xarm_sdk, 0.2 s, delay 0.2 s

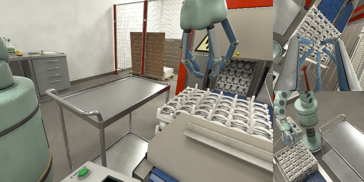R 442 -433 364, 47 -15 -87, -30 -95 0, 36, tips 0 -31 192, 21 -7 192, 12 17 192, -12 17 192, -21 -7 192. Camera 7 -509 450, 75 56 -36, 61 -79 3
arm.set_servo_cartesian([442.1, -432.6, 364.3, 179.8, -29.8, -17.5])
arm.set_gripper_position(169)
arm.move_thumb(0.0, -30.8, 191.9)
arm.move_index(21.2, -6.9, 191.9)
arm.move_middle(12.4, 17.1, 191.9)
arm.move_ring(-12.4, 17.1, 191.9)
arm.move_little(-21.2, -6.9, 191.9)

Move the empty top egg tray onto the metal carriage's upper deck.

arm.set_servo_cartesian([477.5, -444.8, 335.4, 183.5, -27.0, -25.2])
arm.set_gripper_position(81)
arm.move_thumb(0.0, -21.3, 191.6)
arm.move_index(18.3, -6.3, 191.7)
arm.move_middle(11.5, 14.9, 191.7)
arm.move_ring(-11.5, 14.9, 191.7)
arm.move_little(-18.3, -6.3, 191.7)
